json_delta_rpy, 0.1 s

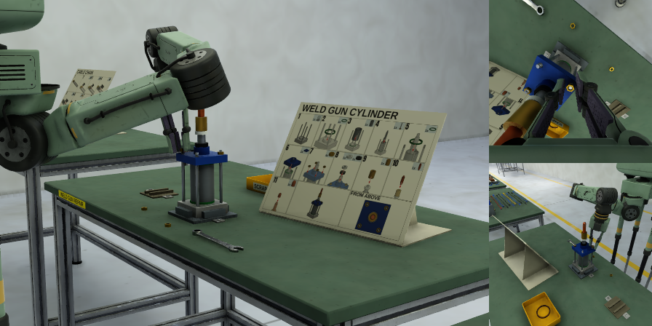R 623 100 175, 11 -11 -99, -54 83 -15, 19. Base. Camera -193 -1353 408, 56 81 -17, 82 -57 0

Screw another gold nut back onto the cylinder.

{"arm": {"position": {"x": 0.3, "y": -0.4, "z": 0.2}, "rotation": {"roll": -0.2, "pitch": 0.1, "yaw": 1.3}, "grip": 0.15}}
